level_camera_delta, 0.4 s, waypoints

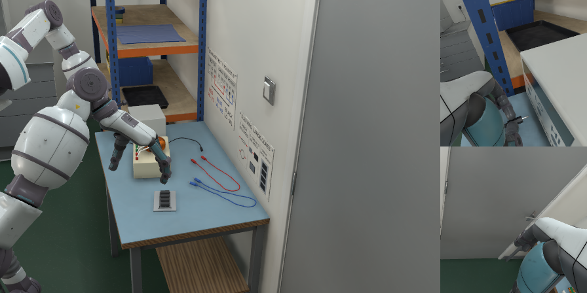R -180 671 1088, 0 100 0, 97 0 -24, 119, tips 21 -13 152, 30 130 154, 6 130 155. L -451 1143 2196, 32 94 7, 35 -5 -94, 0, tips 25 -44 134, 27 -69 136, 9 -56 78. Base. Camera 1974, 2 48 88, 100 -4 0

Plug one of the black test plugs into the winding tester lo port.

R500498500500500500500t500500500 L496501499503499493500t501493497i502509494m500500500 B500500500
